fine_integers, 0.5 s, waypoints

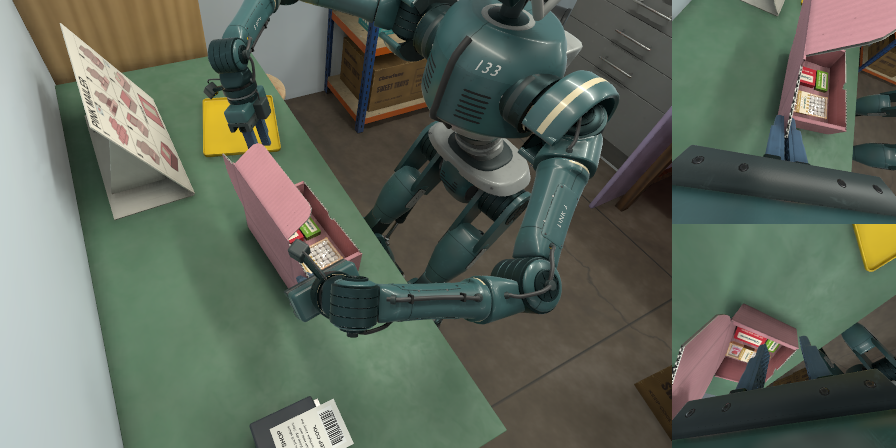R 478 -184 167, -13 26 -96, -73 -68 -9, 43. L 565 162 166, -5 -67 -74, -100 0 7, 3. Base. Camera 767 487 823, -38 -49 -79, -84 54 7
47778,-18435,16679,-26912,11534,3351,4259,56548,16158,16618,18008,-17457,6190,257,0,0,0

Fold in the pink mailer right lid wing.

51386,-20129,19464,-24088,15136,4785,3358,56563,16198,16587,18067,-17464,6221,376,38,1,0
